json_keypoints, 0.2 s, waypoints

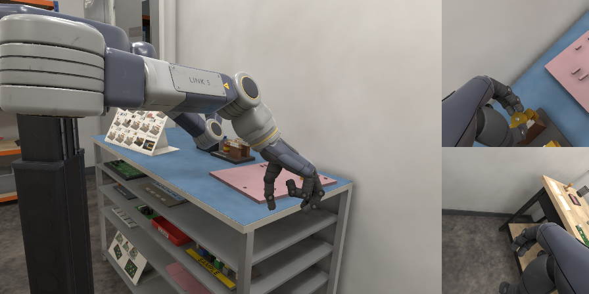R 492 -240 175, 1 0 -100, 100 0 1, 49, tips 15 14 125, 24 79 126, 6 78 125, -10 40 66, -21 40 60. L 461 623 112, 0 1 -100, -86 -52 -1, 18, tips 16 -31 124, 24 -62 125, 6 -65 125, -10 -41 65, -22 -39 59. Base. Camera 366 -797 428, -2 97 -25, 100 3 4
{"right": {"points": [491.7, -239.9, 295.0, 457.8, -240.4, 174.8, 526.9, -240.4, 175.1], "thumb": [15.0, 14.4, 124.5], "index": [23.9, 78.7, 125.6], "middle": [5.9, 78.4, 125.4], "ring": [-10.2, 39.8, 66.5], "little": [-21.2, 39.6, 59.7]}, "left": {"points": [460.3, 621.9, 232.2, 444.3, 613.2, 112.1, 476.9, 632.9, 112.3], "thumb": [16.1, -30.6, 123.7], "index": [23.5, -62.3, 124.9], "middle": [6.3, -65.0, 124.9], "ring": [-9.6, -40.5, 65.1], "little": [-21.5, -38.9, 58.9]}, "base": [0.0, 0.0, 0.000]}

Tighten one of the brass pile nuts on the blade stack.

{"right": {"points": [491.2, -239.3, 295.3, 457.5, -239.8, 175.0, 526.6, -239.6, 175.5], "thumb": [15.1, 14.2, 124.5], "middle": [5.8, 77.5, 125.4], "ring": [-10.3, 39.9, 66.4], "little": [-21.7, 39.6, 59.1]}, "left": {"points": [459.5, 625.5, 233.1, 451.5, 628.0, 113.0, 470.6, 622.3, 113.2], "thumb": [17.2, -57.0, 113.6], "index": [21.3, -48.0, 120.9], "middle": [5.5, -50.7, 119.5], "ring": [-9.6, -40.5, 60.8], "little": [-20.5, -39.9, 55.9]}, "base": [0.3, -0.4, 0.000]}
